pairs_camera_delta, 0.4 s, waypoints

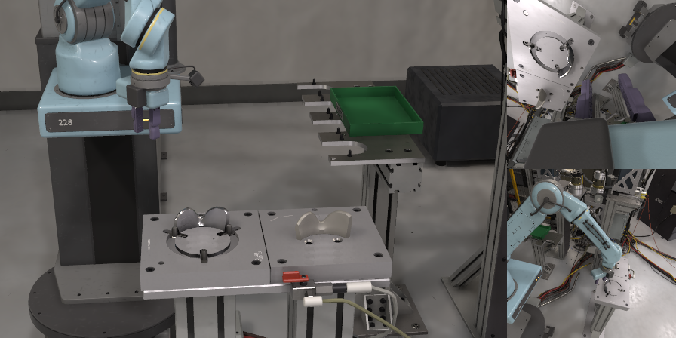R -183 -69 1518, -1 91 42, -71 -30 64, 36. Base. Camera 1508, 0 -91 -42

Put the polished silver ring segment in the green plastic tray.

position x=+57 y=+57 z=+2 rotation rx=-0.3 ry=+24.1 rz=+10.9
